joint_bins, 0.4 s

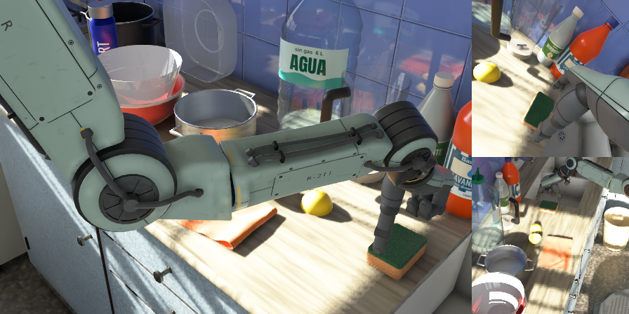R joints 25 14 78 19 -60 -32, 636 -180 76, 0 0 -100, 100 3 0, 79, tips 19 -11 148, 19 122 149, 8 53 90, -13 49 80. Torso joints 831. Camera -19 -455 643, 58 59 -55, 71 -70 0

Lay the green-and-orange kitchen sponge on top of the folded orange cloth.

130 131 116 132 135 121 175 128 128 128 128 128 128 128 128 128 128 128 128 128
